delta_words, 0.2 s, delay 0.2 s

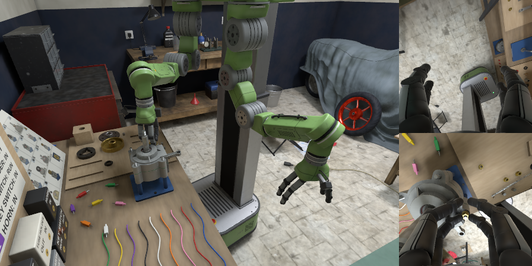R -193 483 737, 0 100 0, 4 0 100, 7, tips 18 -11 147, 18 12 147, -18 13 147, -18 -13 147. L 340 575 535, 0 100 0, -100 0 -3, 126, tips 18 74 147, 18 -74 147, -18 -74 147, -18 74 147. Base. Camera 645, 0 52 85, 100 1 0

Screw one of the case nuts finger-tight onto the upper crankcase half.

R right 1 cw 1 close 7t500509496i500486494m500486493r500514493 L right 0 tipaway 0 B500500500
